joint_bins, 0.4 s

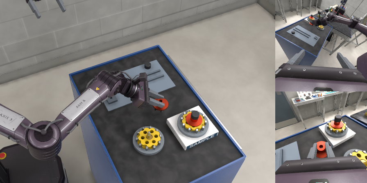R joints 75 47 -81 86 -41 -51 -60, 724 -279 78, 79 -26 -56, -31 -95 0, 27. L joints 23 85 5 129 -56 37 -81, 411 162 269, 24 -81 -54, -87 -43 26, 110. Torso joints 774. Base. Camera 375 -960 1055, 22 60 -77, 94 -34 1

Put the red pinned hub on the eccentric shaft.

129 200 124 191 151 178 91 39 128 128 129 128 127 128 128 255 128 128 128 128
